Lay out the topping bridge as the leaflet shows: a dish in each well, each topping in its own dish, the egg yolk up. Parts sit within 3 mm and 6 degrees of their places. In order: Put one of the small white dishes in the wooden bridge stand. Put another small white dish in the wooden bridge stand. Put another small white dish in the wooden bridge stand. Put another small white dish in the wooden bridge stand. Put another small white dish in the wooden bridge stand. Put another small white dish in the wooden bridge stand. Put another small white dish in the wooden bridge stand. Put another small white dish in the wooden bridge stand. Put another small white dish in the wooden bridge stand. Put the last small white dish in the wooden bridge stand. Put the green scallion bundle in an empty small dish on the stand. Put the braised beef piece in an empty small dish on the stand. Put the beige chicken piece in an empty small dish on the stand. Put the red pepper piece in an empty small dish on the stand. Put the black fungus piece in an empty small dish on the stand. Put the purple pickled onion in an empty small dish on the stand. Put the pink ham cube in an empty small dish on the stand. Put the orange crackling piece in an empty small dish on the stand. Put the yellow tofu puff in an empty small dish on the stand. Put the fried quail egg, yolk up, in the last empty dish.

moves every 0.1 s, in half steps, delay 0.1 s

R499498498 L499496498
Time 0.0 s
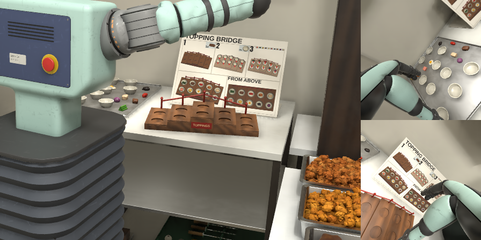C519 R518570683499600500540501592081t513490603i518589604m503589605e548534598 L398592720500600500461500408081t513510603i518411604m503411605e361608667

R497500493
R493504483
R489510470
R487518455
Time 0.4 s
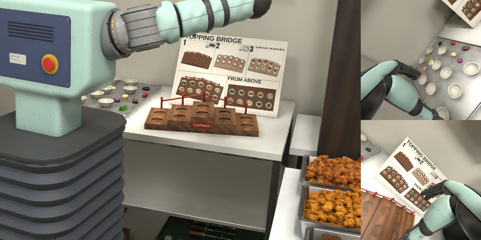C519 R517572681499600500540501592081t513490603i518589604m503589605e549534597 L398592720500600500461500408081t513510603i518411604m503411605e361608667

R484524442
R480528432
R478530427
R478532427
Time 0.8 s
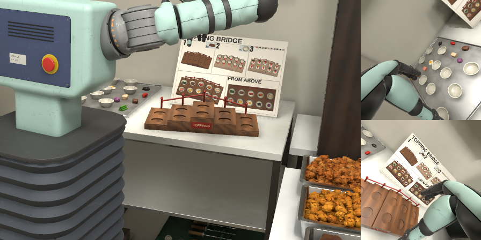C519 R514578668499600500540500592081t513490603i518589604m503589605e552535589 L398592720500600500461500408081t513510603i518411604m503411605e361608667

R477530431
R480526439
R485520454
R489512470
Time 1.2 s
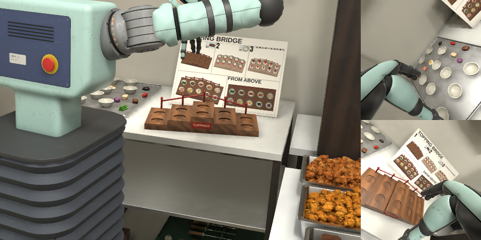C519 R509584654499600500540500592081t513490603i518589604m503589605e554536580 L398592720500600500461500408081t513510603i518411604m503411605e362608667

R495504483
R497500493
hold
hold
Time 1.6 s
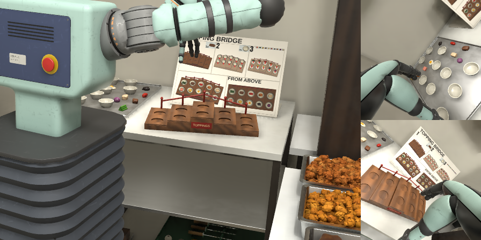C519 R508586651499600500540501592081t513490603i518589604m503589605e554536578 L398592720500600500461500408081t513510603i518411604m503411605e362608667

hold
hold
hold
R498494496
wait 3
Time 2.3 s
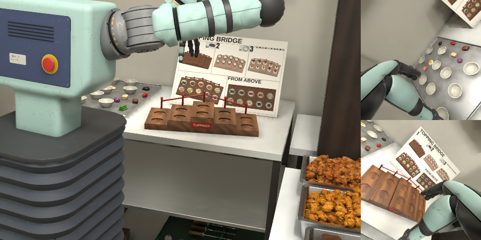C519 R508586651499600500540501592081t513490603i518589604m503589605e554536578 L398592720500600500461500408081t513510603i518411604m503411605e362608667

B500500498
B501501491
B502502482
B502502473
B503502464
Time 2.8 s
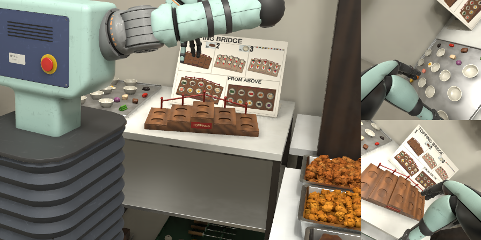C519 R510586649499600500542501591081t513490603i518589604m503589605e554536575 L401592721500600500458500409081t513510603i518411604m503411605e364608669

B504503456
B504504449
B505504442
B505505436
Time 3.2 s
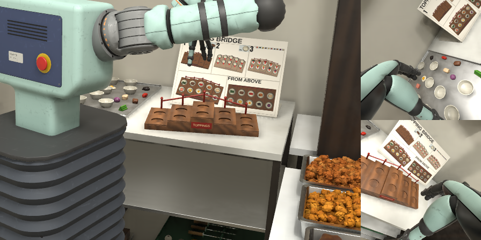C519 R518586639499600500554501584081t513490603i518589604m503589605e551536559 L420592725500600500447500415081t513510603i518411604m503411605e375608678

B505505432
B506505428
B507506424
B507506422
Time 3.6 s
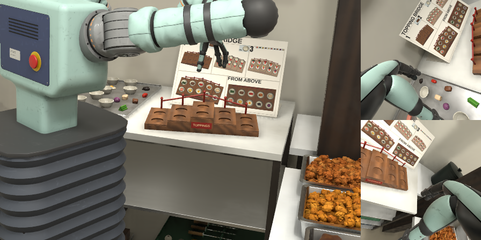C519 R526586620499600500570501571081t513490603i518589604m503589605e542536536 L448592725500600500430500429081t513510603i518411604m503411605e396608689

L497498499 B507506421
B507506421
B507505422
B506505424
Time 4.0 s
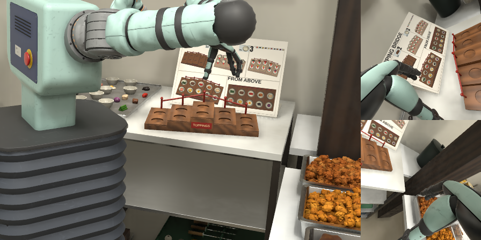C519 R532586598499600500586501552081t513490603i518589604m503589605e526536512 L482593719500600500415499448081t513510603i518411604m503411605e421608696

B506506428
B506505432
B505504436
B505504443
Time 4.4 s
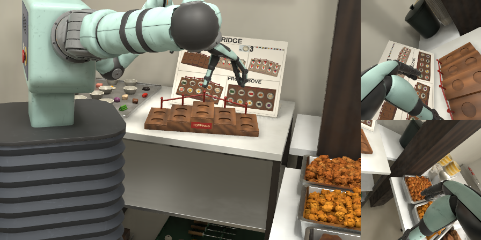C519 R531586576499600501595501531081t513490603i518589604m503589605e507536494 L510592705500600500405500468081t513510603i518411604m503411605e446608697

B505504449
B504504457
B503503465
B502502473
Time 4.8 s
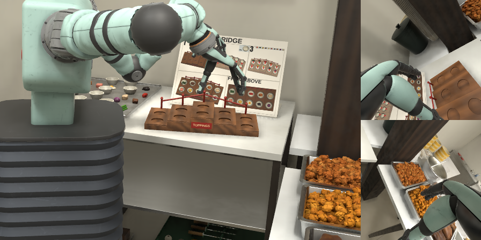C519 R528586561499600501599501515081t513490603i518589604m503589605e491536484 L528592692499600500401499484081t513510603i518411604m503411605e464608694

B501501482
B500501491
hold
hold
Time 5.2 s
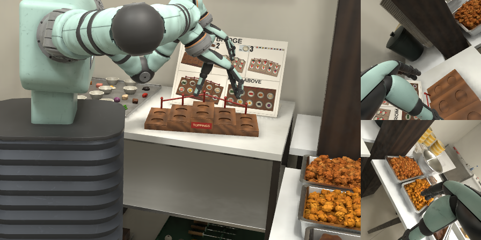C519 R526586555499600501600501509081t513490603i518589604m503589605e484536481 L534592686500600500400500490081t513510603i518411604m503411605e470608692

hold
hold
hold
hold
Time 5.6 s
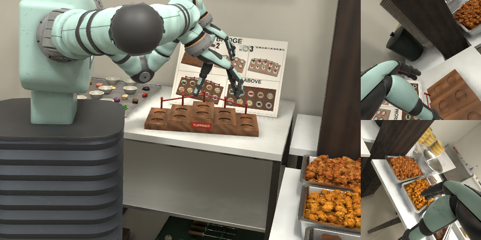C519 R526586556499600501600501509081t513490603i518589604m503589605e484536481 L534592686500600500400500490081t513510603i518411604m503411605e470608692

L496498502m500501500
L492504508500498500500t500495501i500505501m500505500
L489510515500496500500e482506510
L484518524500494500500i500505501m500505500e470508521
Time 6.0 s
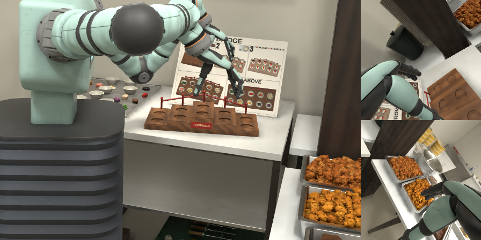C519 R526586556499600501600501509081t513490603i518589604m503589605e484536481 L533594687500600500401500489081t513508604i518414605m503413605e469609692

L478526535500490500500t500496501m500501500e459512526
L472534547500486500500t500488501i500507501m500503500e448516526
L465538556500484500500t500497500i500501500m500501500
L460540560500482500500t500492501i500505501m500504500
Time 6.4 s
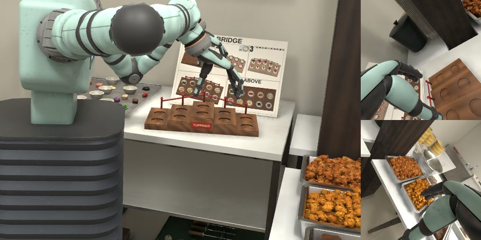C519 R526586556499600501600501509081t513490603i518589604m503589605e484536481 L528601696499600500402499480068t513499605i518420606m504417605e460611698

L459538563500482500500t500505499i500498499m500501500
L459536561500480500500
L457532562502480499500e450520495
L454528561502480499500
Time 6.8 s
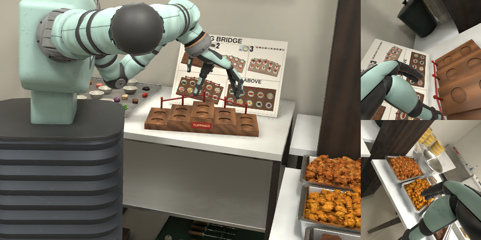C519 R526586556499600501600501509081t513490603i518589604m503589605e484536481 L519610710500600499406500466070t513502605i518419605m504418605e447616699

L452526562500478500500
L450520562500478500500
L449512563503478501500
L447504564503478501500
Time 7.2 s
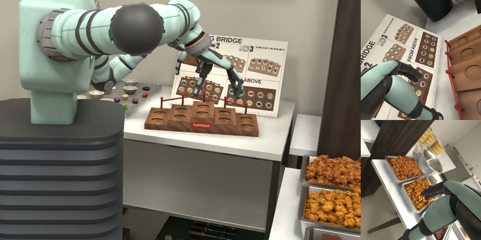C519 R526586556499600501600501509081t513490603i518589604m503589605e484536481 L509615724500600499413500451072t513503604i518419605m504418605e436619699

L447500564500478500500
L446498562500478500500e474498505
L445498560501478502500
L443498559501478502500
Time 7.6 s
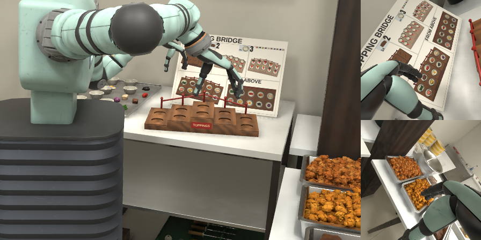C519 R526586556499600501600501509081t513490603i518589604m503589605e484536481 L497616739500600499422500437072t513503604i518418605m504418605e428618701

L441496560502480499500
L438496559502480499500
L437498557501478502500
L438504554501480502500
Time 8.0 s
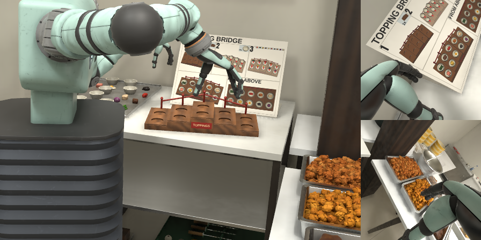C519 R526586556499600501600501509081t513490603i518589604m503589605e484536481 L484616752500600499433500425072t513503604i518418605m504418605e421617703

L438510553502480499500
L437516551502480499500e475502493
L438522548501482502500
L439530546501482502500
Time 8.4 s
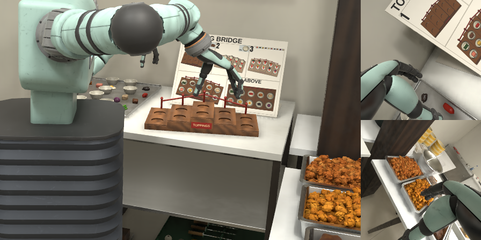C519 R526586556499600501600501509081t513490603i518589604m503589605e484536481 L470619764500600499445500416072t513503604i518418605m504418605e415616703

L440536543502482499500
L444540537502484499500
L450542530503486501500
L460542524501490502500
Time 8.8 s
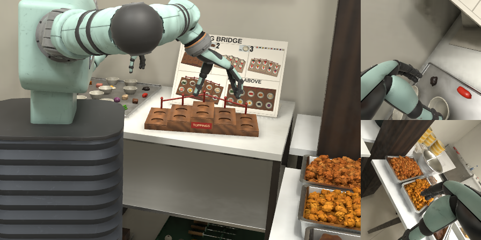C519 R526586556499600501600501509081t513490603i518589604m503589605e484536481 L457628774500600499456500410072t513503604i518418605m504418605e409617700

L470542517500494500500
L482538510502496499500
L493530503
L497520499
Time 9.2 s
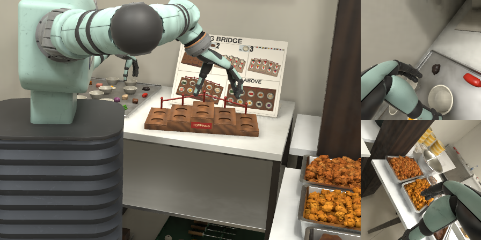C519 R526586556499600501600501509081t513490603i518589604m503589605e484536481 L452638777500600500461500408072t513503604i518418605m504418605e406618698

L499512498
hold
hold
hold
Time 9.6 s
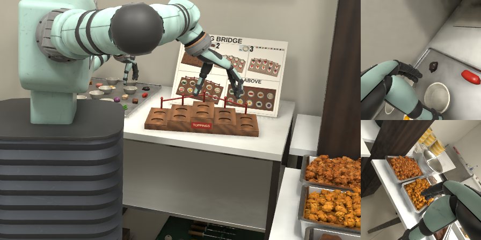C519 R526586556499600501600501509081t513490603i518589604m503589605e484536481 L452641777500600500461500408072t513503604i518418605m504418605e406618696

hold
hold
L499494498
hold
hold
L497496499
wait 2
L499500498
L499504498
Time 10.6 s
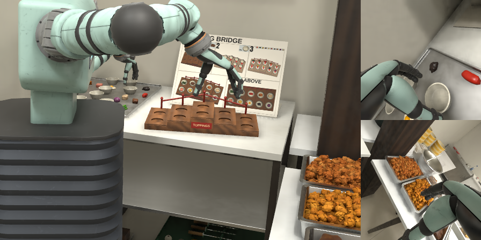C519 R526586556499600501600501509081t513490603i518589604m503589605e484536481 L452640777500600500461500408072t513503604i518418605m504418605e406618696

L497510499
L497516499
L499518498
L499520498
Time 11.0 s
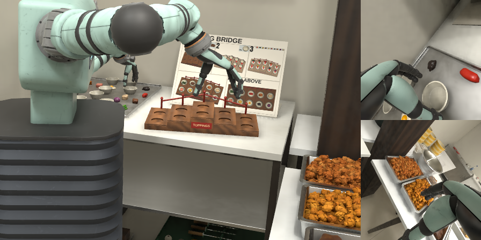C519 R526586556499600501600501509081t513490603i518589604m503589605e484536481 L452643777500600500461500408072t513503604i518418605m504418605e406619696

L499522498
L499520498
L497512499
L497506499
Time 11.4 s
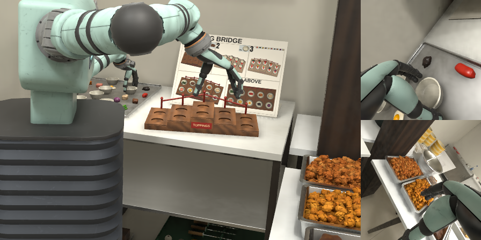C519 R526586556499600501600501509081t513490603i518589604m503589605e484536481 L452649777500600500461500408072t513503604i518418605m504418605e406620694

hold
hold
hold
Lt500494500i500506500m500505500
hold
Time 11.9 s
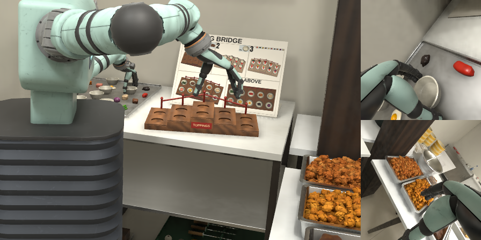C519 R526586556499600501600501509081t513490603i518589604m503589605e484536481 L452650777500600500461500408072t513503604i518419605m504418605e406620694

Li500506500m500505500
Lt500495500i500506500m500505500
Lt500495500i500506500m500505500
Lt500495500i500506500m500505500
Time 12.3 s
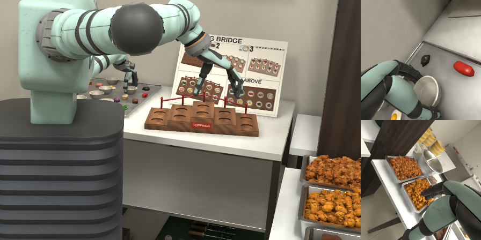C519 R526586556499600501600501509081t513490603i518589604m503589605e484536481 L452650777500600500461500408057t513496604i518427605m504425605e406620694

Lt500495500i500505500m500505500
Lt499500500i500501500m500505500
Lm500505500
Lm500505500
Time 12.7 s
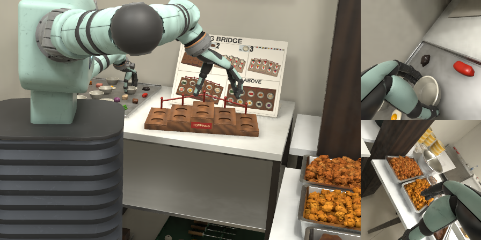C519 R526586556499600501600501509081t513490603i518589604m503589605e484536481 L452650777500600500461500408051t512494604i518430605m504431605e406620694

Lt501495500i500503500m500500499
Lt501489500i500505500m500500499
Lt501486499i500507499m500501499
L497494499i500507500m500503500
L497488499i500509499m500505500
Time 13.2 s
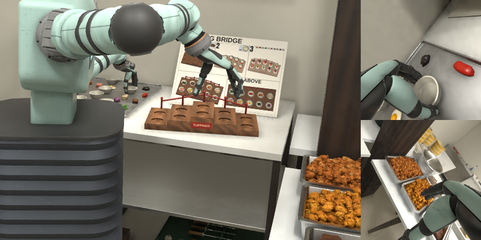C519 R526586556499600501600501509081t513490603i518589604m503589605e484536481 L452650777500600500461500408048t513492604i518431605m504431605e406620694

L499478498
L499470498
L499462498
L499456498
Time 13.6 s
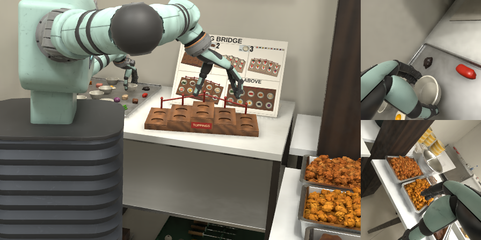C519 R526586556499600501600501509081t513490603i518589604m503589605e484536481 L452646777500600500461500408047t513491604i518431605m503432605e406619695

L504450494
L513448486e513498510
L525448476500504500500
L535450465500506500500
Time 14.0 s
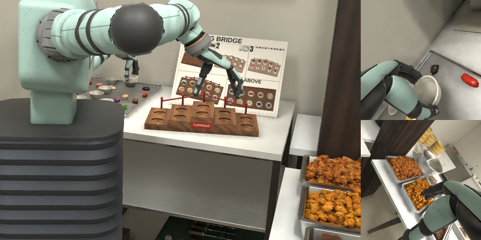C519 R526586556499600501600501509081t513490603i518589604m503589605e484536481 L453636775500600500461500408047t513491604i518431605m503432605e407618697

L542454456498506501500
L549458451498506501500
L552462449500506500500
L554468449500508500500
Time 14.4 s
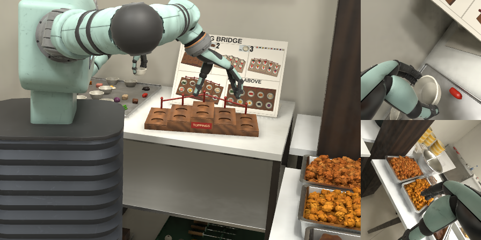C519 R526586556499600501600501509081t513490603i518589604m503589605e484536481 L463626766500600500456500410047t513491604i518431605m503432605e411619698

L556474448497508499500
L560480446497508499500
L560486446500510500500
L561490448500510500500
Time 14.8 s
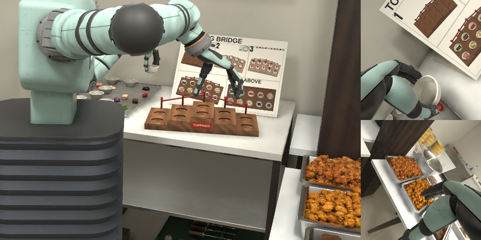C519 R526586556499600501600501509081t513490603i518589604m503589605e484536481 L476621755500600500451500413047t513491604i518431605m503432605e420621697

L561492450497510499500
L564494451499510498500
L565498453500510500500
L566498457500510500500
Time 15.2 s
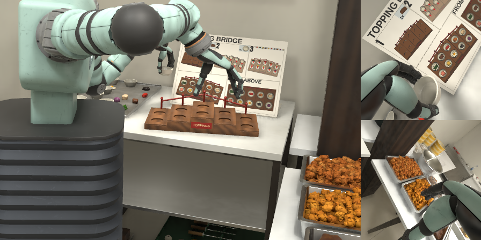C519 R526586556499600501600501509081t513490603i518589604m503589605e484536481 L490620744500600500445500417047t513491604i518431605m503432605e429622694

L567498458499508498500
L567498458499508498500
L568496460500510500500
L569496462500510500500
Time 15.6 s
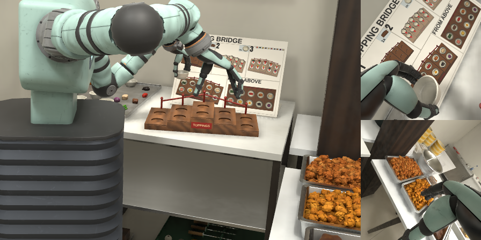C519 R526586556499600501600501509081t513490603i518589604m503589605e484536481 L506620734500600500439500420047t513491604i518431605m503432605e440622692

L569496462499508498500
L569496462499508498500
L569500462499508498500
L569504462499506498500
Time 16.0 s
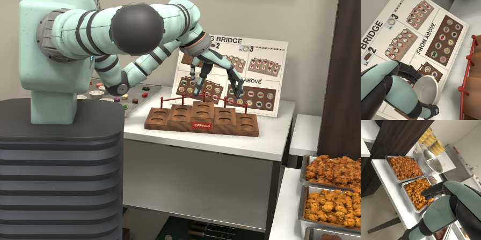C519 R526586556499600501600501509081t513490603i518589604m503589605e484536481 L522620726500600500434500425047t513491604i518431605m503432605e451620690

L569506462499506498500
L568510460501508497500
L566512461501508497500
L565514464499506498500e534480498
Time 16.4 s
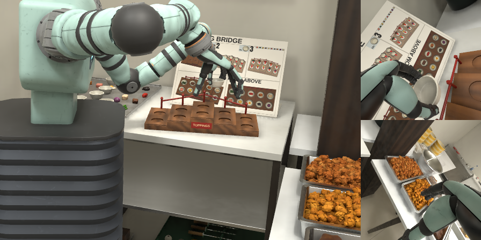C519 R526586556499600501600501509081t513490603i518589604m503589605e484536481 L538622717500600500430500428047t513491604i518432605m503432605e460617688

L564518462499506498500
L562522463500506500500
L560526462499506498500
L557532460
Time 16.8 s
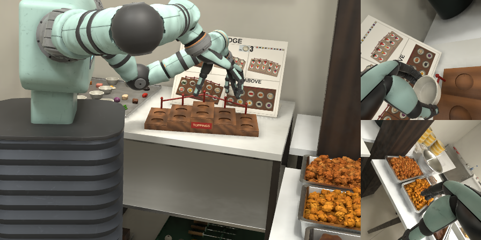C519 R526586556499600501600501509081t513490603i518589604m503589605e484536481 L553627709499600500427499432047t513491604i518432605m503432605e469612686

L545538468501504497500
L525542483
L509542492
L499536498
